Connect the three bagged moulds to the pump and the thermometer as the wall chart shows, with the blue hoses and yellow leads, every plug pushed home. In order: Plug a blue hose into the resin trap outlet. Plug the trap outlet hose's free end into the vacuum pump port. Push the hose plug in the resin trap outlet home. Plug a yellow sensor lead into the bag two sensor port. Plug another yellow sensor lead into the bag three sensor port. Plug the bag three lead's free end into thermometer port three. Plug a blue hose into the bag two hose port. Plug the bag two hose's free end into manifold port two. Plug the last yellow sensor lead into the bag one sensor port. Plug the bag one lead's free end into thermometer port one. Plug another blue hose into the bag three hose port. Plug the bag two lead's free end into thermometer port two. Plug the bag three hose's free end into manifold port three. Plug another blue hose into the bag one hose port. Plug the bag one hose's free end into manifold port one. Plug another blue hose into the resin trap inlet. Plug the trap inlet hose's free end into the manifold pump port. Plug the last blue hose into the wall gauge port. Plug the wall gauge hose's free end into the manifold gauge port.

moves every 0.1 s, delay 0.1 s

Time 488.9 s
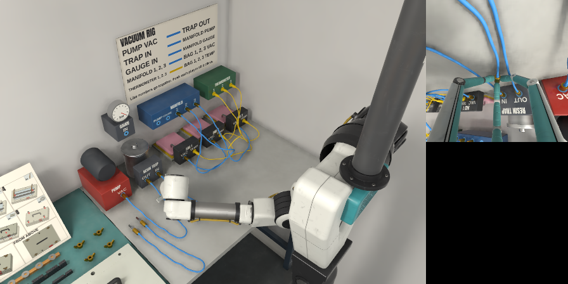C540 R458766491476576561407465508012t500487699i511508700m491505699e562722431

R503493499500482500500
R503488500500481500500
R503477502500481499500
R504465505499482500500
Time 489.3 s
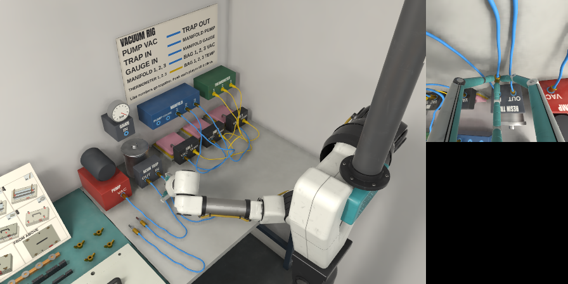C540 R459763491465576555407465489012t500487699i511508700m491505699e570724435

R504459509499486499500
R505459513499490500500
R505461517500493500500
R506462520500495500500
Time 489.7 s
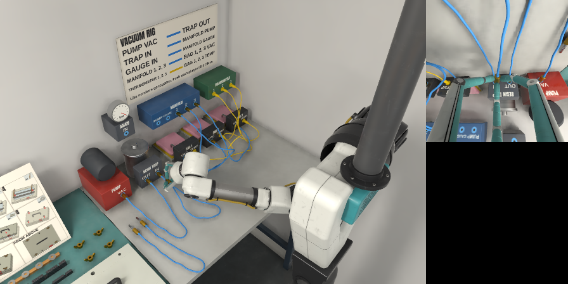C540 R460751493457577548410465475012t500487699i511508700m491505699e575724442

R507464522500495499500
R507465524500496499500
R507466525500496500500
R507467527500496500500
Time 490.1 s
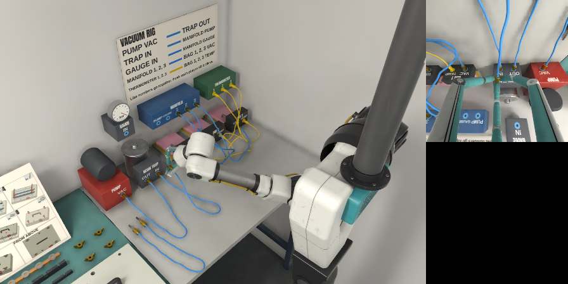C540 R462740501455577546411466470011t500487699i511508700m491505699e575721448

R506468529
R505469531500497500500
R504472532500497500500
R503476533500496500500
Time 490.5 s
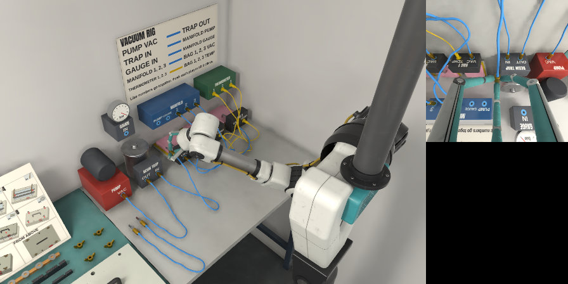C540 R464730511453577544412465467011t500487699i511508700m491505699e574718456

R501480535
R498484537501497500500i499499500
R492488537t500498501i503501502m498502502
R487492536t500501500i499500500m501500500
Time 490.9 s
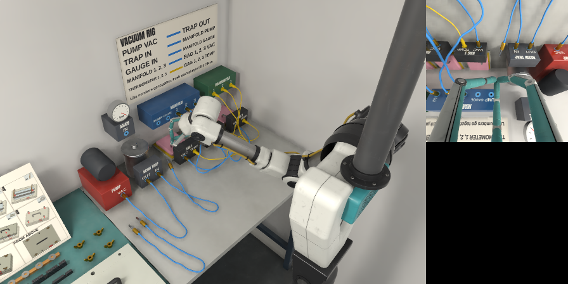C540 R464724523452577542414466463001t500492698i506503698m494503698e573713464

R483495530500499500500t500504499i495497498m505497498
R482495524t500500501i499500500m501500500
R484496517t500498502i503502502m497502502
R488496512t500498501
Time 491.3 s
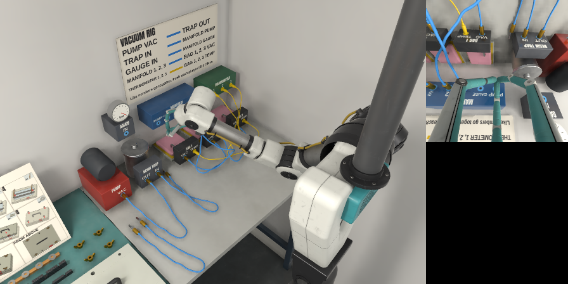C540 R458722533451577541414466462002t500492699i506503698m494503698e569708470

R493498507
hold
hold
hold
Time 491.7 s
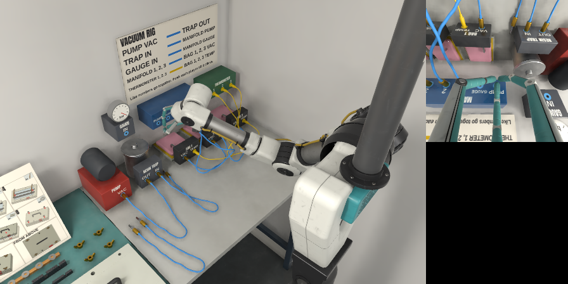C540 R456722536451577542414466462006t500491700i508505700m492505700e566706471

hold
R502502492500499500500t500498500i502501500m498501500
R505507485501497501500
R508513476501495501500t500495500i504502500m496502500
R510518471502494502500t500498500i502501500m498501500
R510523469501493502500t500494500i506503500m494503500
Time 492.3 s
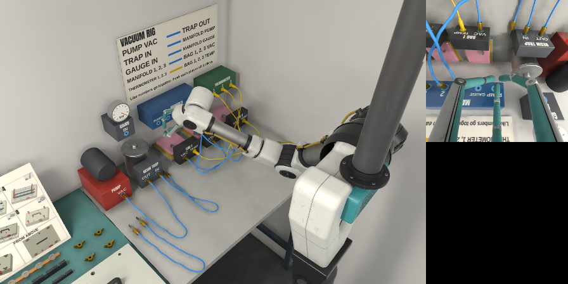C540 R457724533450576541415465460012t500488700i511506700m489506700e569708470

R508528469502493502500t500495500
R505531471502493502500
R502535473502493502500
R499538475501493502500
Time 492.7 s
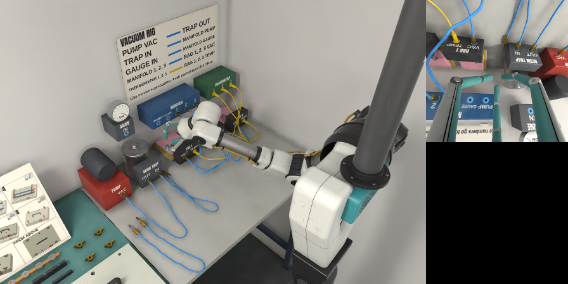C540 R460733523445574538419464453024t500482700i516509700m484509700e578714465

R498541477501493502500
R497542482501494502500
R497543486501494502500
R497539491
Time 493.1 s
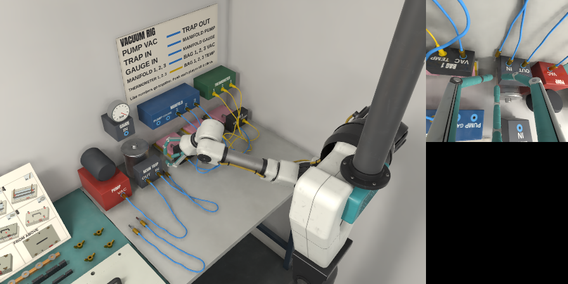C540 R459746516441573535424463446025t500481700i516509700m484509700e584718460

R497535495501497501500
R497527498
R498520499
R498511500
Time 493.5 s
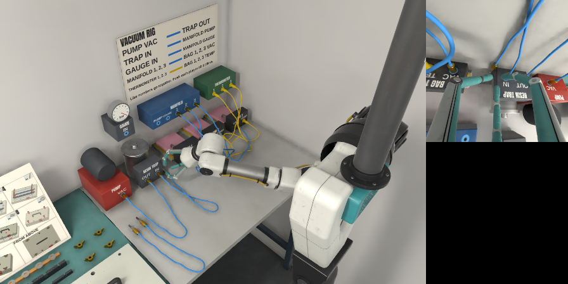C540 R458759514438572533427463443025t500481700i516509700m484509700e586720457

hold
hold
hold
hold
R501500499
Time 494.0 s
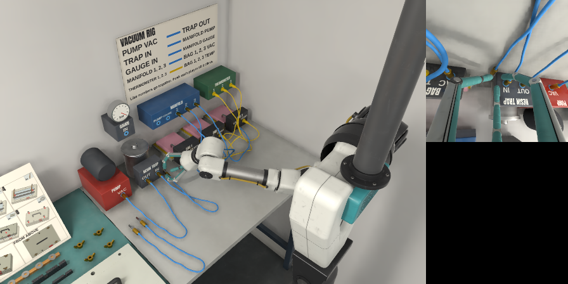C540 R457762514438571533427463443025t500481700i516509700m484509700e585720456

R501502499
R501505499
R501507500
R502508500
R502508500
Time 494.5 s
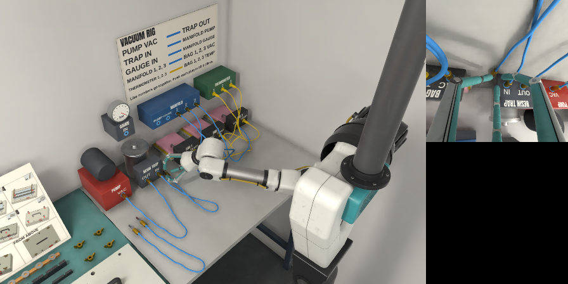C540 R458763514438572533427463443025t500481700i516509700m484509700e586720456

R503508501
R504507503
R505504505
R506501506
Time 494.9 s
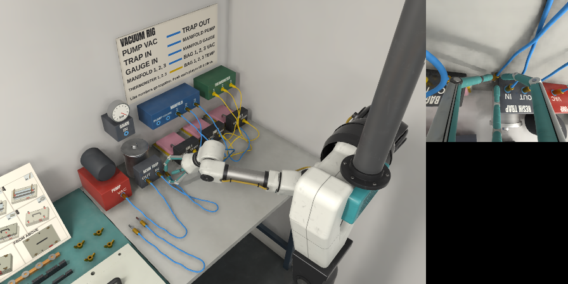C540 R458766515438572533427463443025t500481700i516509700m484509700e586720456

R506499506
R507499507
R507499507
R507499508
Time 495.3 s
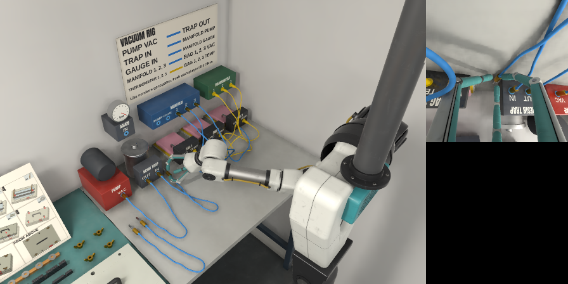C540 R460767517438571533427463443025t500481700i516509700m484509700e588720457

R506499507
R505499506
R504499504
R503498503
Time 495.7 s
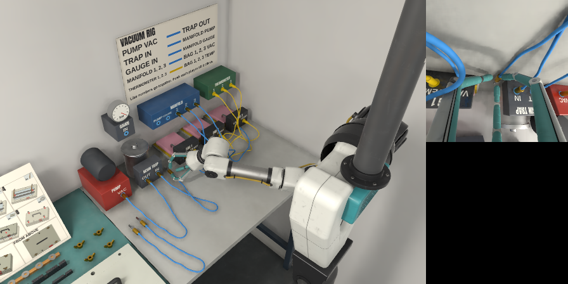C540 R462767520438571533427463443025t500481700i516510700m484509700e589720459

hold
Ri501500499
hold
hold
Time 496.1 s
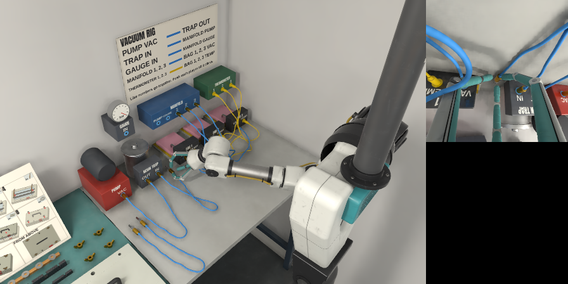C540 R463767521438571533427463443025t500481700i516510700m484509700e590719459

hold
Ri500500501
hold
hold
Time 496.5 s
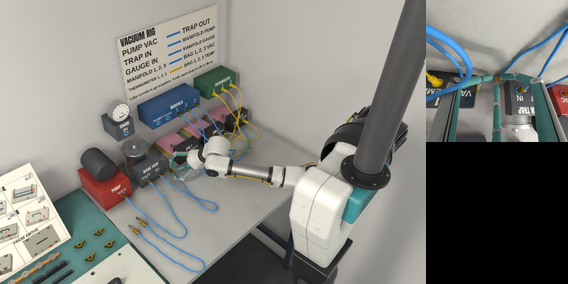C540 R463767521438571533427463443025t500481700i517510699m484509700e590719459

R499500498500502500500i499499500
R497500498500505500500
R495500498500508500500
R493500498500510500500
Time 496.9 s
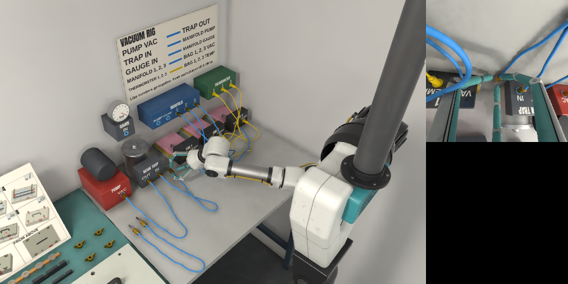C540 R463767521439572534426463444025t500481700i517510700m484509700e589720459

R493500498500511500500
R493500498500512500500
R493499498501512500500
R494499498501510500500
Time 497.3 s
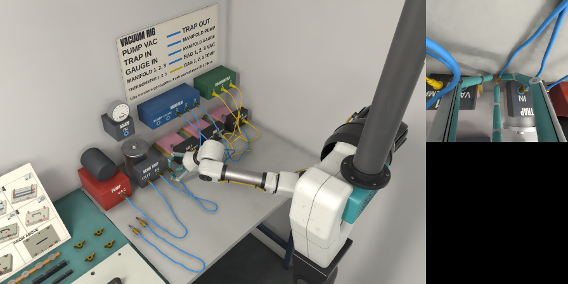C540 R461767521443572540420463454025t500481700i516510700m484509700e583721453

R495499498501507500500
R497499498500505500500
hold
R500498499
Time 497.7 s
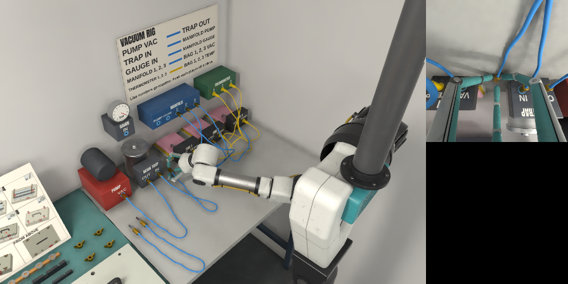C540 R459768522447572546416463461025t500481700i516509700m484509700e578722449

hold
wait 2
R499499499500501500500
R498500499500503500500m501500500
R497501500500507500500
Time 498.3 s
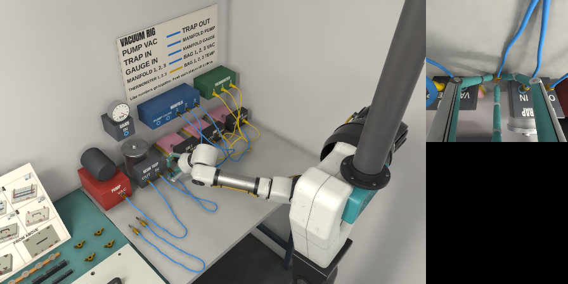C540 R459768522448572546415463463025t500481700i516509700m484509700e578722449

R496502500501509500500
R497501500501508500500
R498501500501506500500t500501500i499499500
R499502500
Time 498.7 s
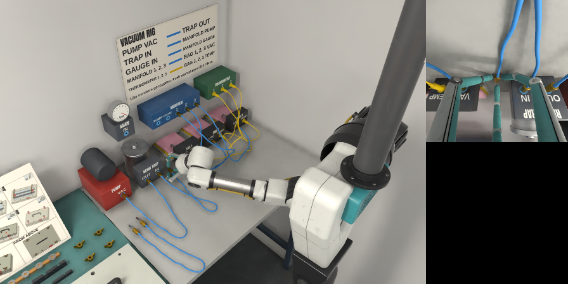C540 R458768522452571551412463469024t500482699i516509700m484509700e573722447

R500503500500502500500
R500503499
hold
Rt500498501
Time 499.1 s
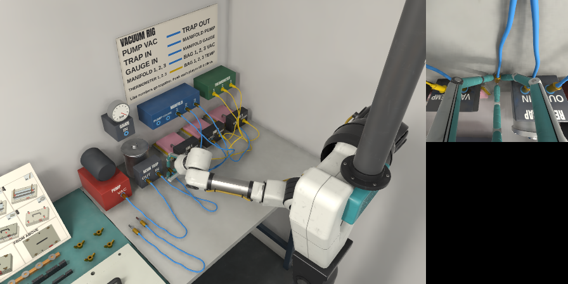C540 R458769523453571553411463472021t500484699i514509700m484509700e572722446

Rt500501501i498498500m503498500
Rt500504501i496497500m505497500
Rt500504500i496497500m505497500
Rt500499500i500499500m505497500
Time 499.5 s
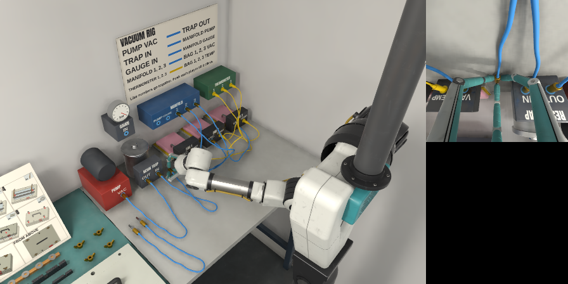C540 R458769523454571553411463472015t500487700i513509700m488507700e572722446

Rt500503499i495495498m504497498
Rt500507498i491493496m507496496
hold
hold
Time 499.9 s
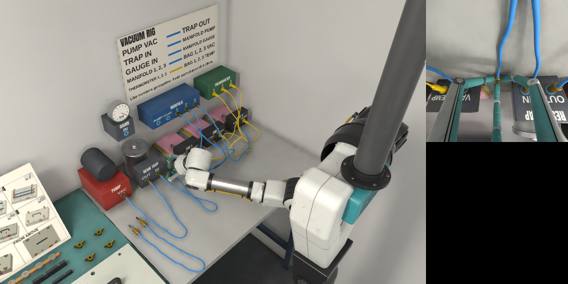C540 R458769523454571553411463472012t500488699i511508699m490505699e572722446

R499499498m506497498
R499497498
R499494498
R500490498t500505498i494493497m505498498
R500487498t500504499i496494498m503499499
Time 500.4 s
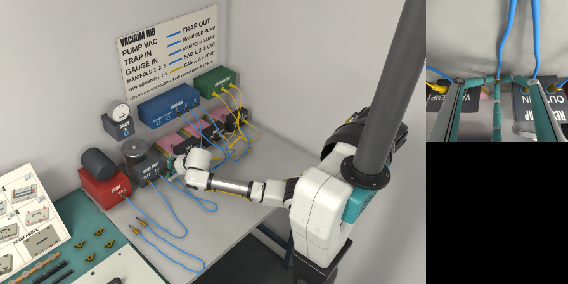C540 R458769523454572552411463472012t500488699i511508699m491505699e572722446

R501487498i495494498
R500489498
R500492499m501499500
R500495499
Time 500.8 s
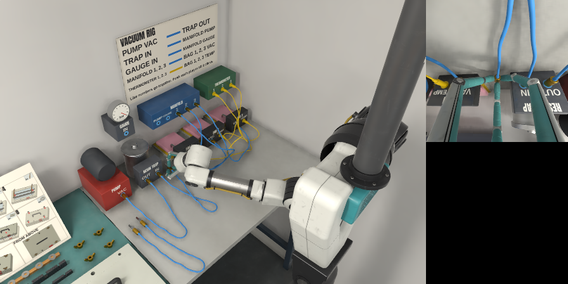C540 R458765523453571552411463472012t500487699i512508699m492505698e572721446

hold
hold
hold
R500493499
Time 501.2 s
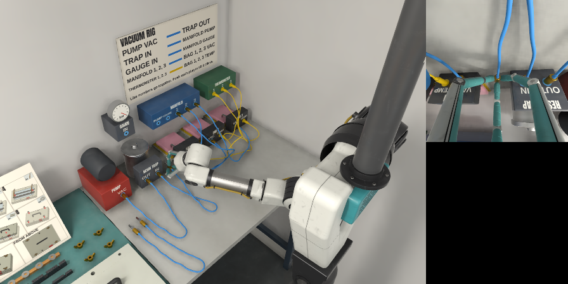C540 R458764523454572552411463472012t500487699i512508699m492505699e572721446

R500488499
R500481499t500505498i495493497m500499500
R500477498
R500473498
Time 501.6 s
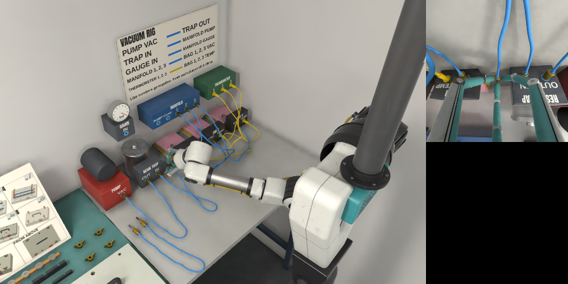C540 R458761523454571552411463472012t500487699i512508699m492505699e572721447

R500471499
R500469500500499500500
R501469501501498500500
R502468502501497501500
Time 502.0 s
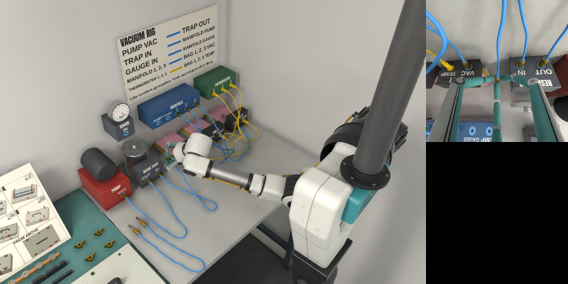C540 R458751523453571552412463472012t500487699i512507699m492505699e571721448

R503469502501497501500
R503468504501496501500
R502469505501496501500
R502470507501496501500
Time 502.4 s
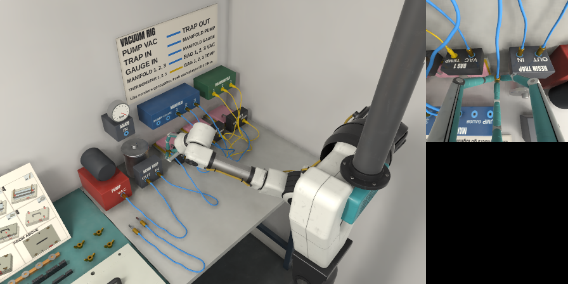C540 R458741524450570551413462468012t500487699i512507699m492505699e572720451

R502471508501497501500
R501473509501497500500
R499474510501497500500
R496475513501497501500
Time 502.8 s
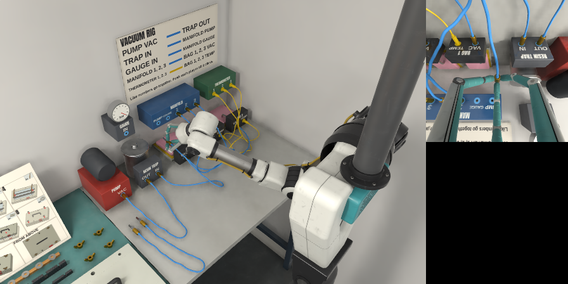C540 R459733527448569550415462464012t500487699i512507699m492505699e572718455

R495476516501497501500
R494479517501497501500
R494481516
R495486512501498501500
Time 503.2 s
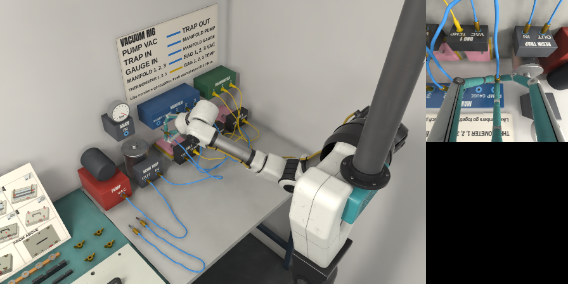C540 R457725533446568549417461461012t500487699i512507699m492505699e570715460

R496489509
R498494505
hold
hold
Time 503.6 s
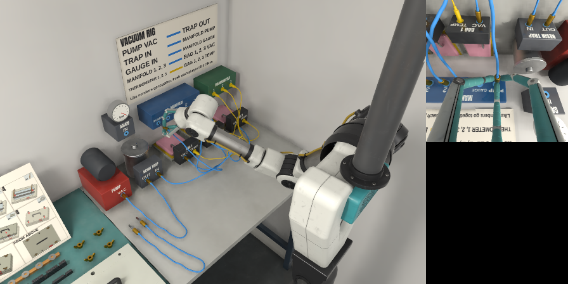C540 R456722536444568548417461460012t500487699i512507699m492505699e569712463

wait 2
R500498498
hold
R499498499
R499498500500500499500
R499498501
R498499501
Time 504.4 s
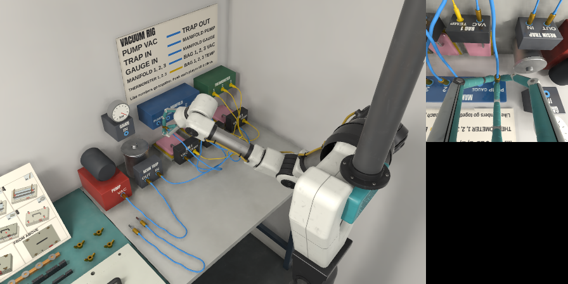C540 R456722536444568548417461460012t500487699i512507699m492505699e569712463

R498499501
R497499501
R497498501
R497498501
